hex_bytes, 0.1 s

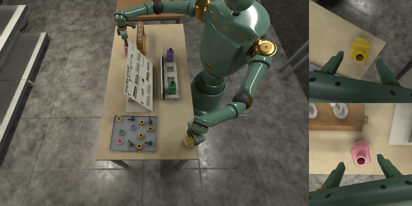R -253 922 1011, 0 100 0, 24 0 -97, 80. L 186 920 252, 0 100 1, 26 0 -97, 80. Base. Camera 1071, -3 89 45, 100 3 0

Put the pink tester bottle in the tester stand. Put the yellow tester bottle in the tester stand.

7FF80289980080380F4638037FE89B80080080044E800800800
